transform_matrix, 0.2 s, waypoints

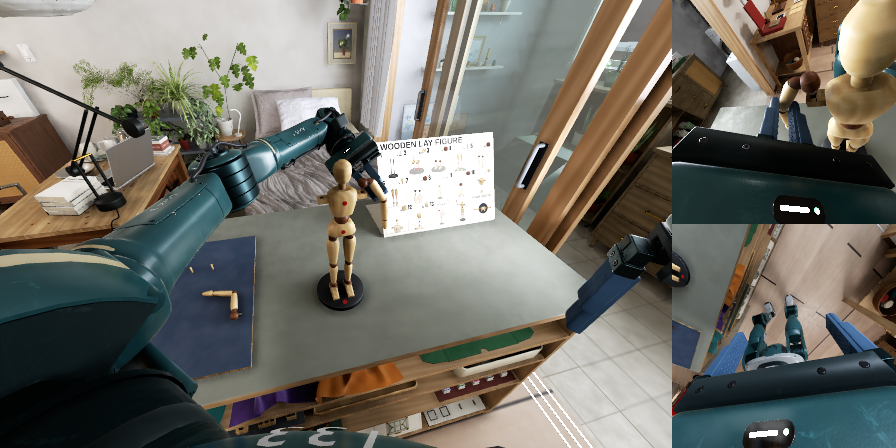R 326 -133 363, 0 0 -100, 0 -100 0, 110. L 543 211 289, -37 -83 -41, -63 55 -55, 14. Base. Head 31 38. Camera 103 45 571, 67 41 -62, 52 -86 0
right matrix: 1.000 -0.001 0.000 0.326 -0.001 -1.000 0.002 -0.133 0.000 -0.002 -1.000 0.363; gripper: 0.110
left matrix: -0.679 -0.631 -0.375 0.543 -0.052 0.551 -0.833 0.211 0.732 -0.546 -0.407 0.289; gripper: 0.014
base: 0.000 0.000 0.000
head: 0.545 0.671

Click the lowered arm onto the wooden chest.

left matrix: -0.679 -0.631 -0.374 0.543 -0.053 0.551 -0.833 0.212 0.732 -0.546 -0.408 0.285; gripper: 0.000
